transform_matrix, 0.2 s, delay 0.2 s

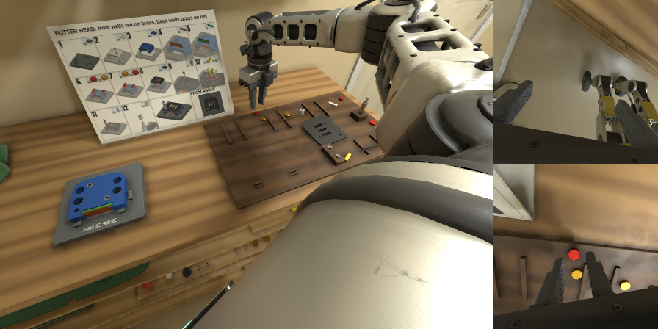R 482 -469 53, 0 0 -100, -3 -100 0, 28. L 310 342 224, 0 0 -100, -7 -100 0, 110. Base. Head -44 51. Camera 95 -53 435, 46 -43 -78, -69 -72 0
right matrix: 1.000 -0.027 0.000 0.482 -0.027 -1.000 0.001 -0.469 0.000 -0.001 -1.000 0.053; gripper: 0.028
left matrix: 0.998 -0.069 -0.001 0.310 -0.069 -0.998 0.001 0.342 -0.001 -0.001 -1.000 0.224; gripper: 0.110
base: 0.000 0.000 0.000
head: -0.762 0.890

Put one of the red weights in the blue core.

right matrix: 1.000 -0.027 0.001 0.480 -0.027 -1.000 0.000 -0.465 0.001 0.000 -1.000 0.032
left matrix: 0.998 -0.069 -0.001 0.310 -0.069 -0.998 0.002 0.341 -0.002 -0.001 -1.000 0.224
head: -0.759 0.889
